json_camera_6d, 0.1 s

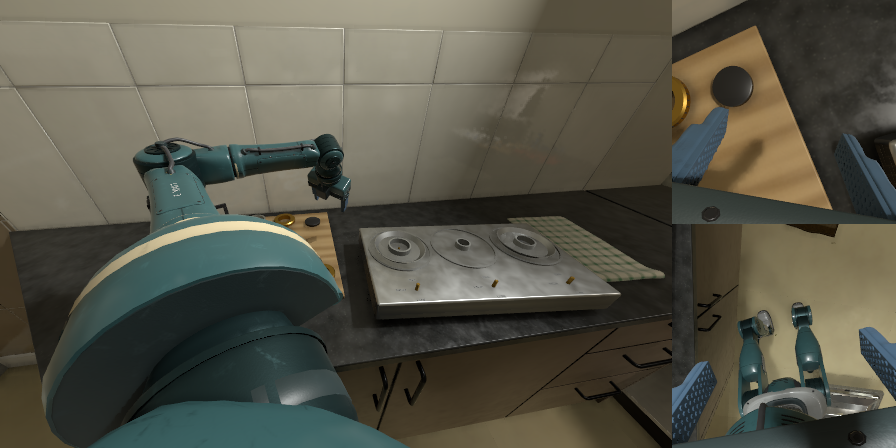R 377 6 9, 0 83 56, 50 49 -72, 110. L -18 -70 697, 1 45 89, 88 43 -23, 83. Base. Head 60 34. Camera 489, 0 -83 -56
{"right": {"position": [0.377, 0.006, 0.009], "rotation": [0.868, -0.280, 0.410, 0.496, 0.490, -0.717], "gripper": 0.110}, "left": {"position": [-0.018, -0.070, 0.697], "rotation": [0.484, -0.781, 0.395, 0.875, 0.428, -0.225], "gripper": 0.083}, "base": [0.000, 0.000, 0.000], "head": [1.051, 0.599]}

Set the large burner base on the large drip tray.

{"right": {"position": [0.377, 0.006, 0.009], "rotation": [0.868, -0.280, 0.409, 0.496, 0.490, -0.717], "gripper": 0.110}, "left": {"position": [-0.066, -0.071, 0.711], "rotation": [0.355, -0.804, 0.476, 0.934, 0.319, -0.159], "gripper": 0.086}, "base": [0.000, 0.000, 0.000], "head": [1.050, 0.599]}
